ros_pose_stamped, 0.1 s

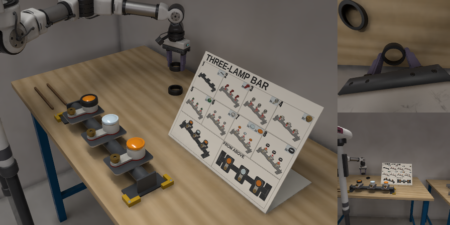R 865 -72 56, 0 -1 -100, -25 97 -1, 58. Base. Camera 15 -1166 711, 50 68 -54, 80 -60 -1
pose: {position: {x: 0.8647, y: -0.0719, z: 0.0562}, orientation: {x: -0.126, y: 0.992, z: -0.004, w: 0.001}}
gripper: {position: 0.0580}
base: {forward: 0.0000, left: 0.0000, turn_left: 0.000}

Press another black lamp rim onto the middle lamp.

pose: {position: {x: 0.8329, y: -0.0895, z: 0.0653}, orientation: {x: -0.127, y: 0.992, z: -0.004, w: 0.000}}
gripper: {position: 0.0480}
base: {forward: -0.0003, left: -0.0002, turn_left: 0.000}
